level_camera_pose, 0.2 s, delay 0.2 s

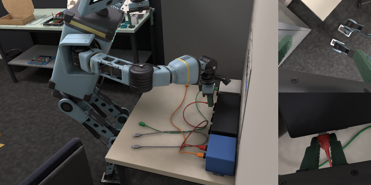R 259 769 977, 12 99 -4, -33 0 -94, 19. L -42 496 1394, 6 95 -32, -99 0 -17, 110. Base. Camera 819, -6 56 82, 99 11 0
R565692494512599496467500406019 L489624599506595468401500483110 B500500500

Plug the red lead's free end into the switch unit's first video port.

R566692494515599495465500406000 L490624598
